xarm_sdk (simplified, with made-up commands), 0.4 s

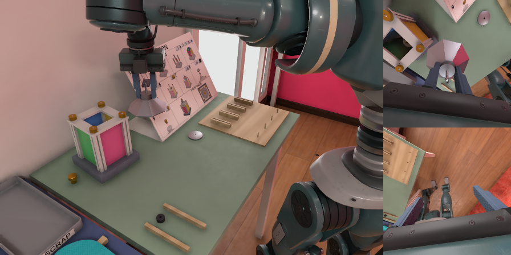R 357 -214 417, 0 0 -100, 0 -100 0, 110. L 282 510 242, 0 0 -100, -19 -98 0, 31. Base. Camera -458 493 614, 82 -12 -55, -15 -99 0
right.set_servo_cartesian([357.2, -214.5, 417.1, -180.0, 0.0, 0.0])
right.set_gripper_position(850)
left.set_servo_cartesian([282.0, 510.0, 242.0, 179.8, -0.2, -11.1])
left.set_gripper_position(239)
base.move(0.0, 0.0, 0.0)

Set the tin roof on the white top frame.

right.set_servo_cartesian([356.9, -214.5, 416.6, -180.0, 0.0, 0.0])
left.set_servo_cartesian([290.5, 561.6, 255.2, 180.0, -0.2, -7.8])
left.set_gripper_position(153)
base.move(0.0, 0.1, 0.0)
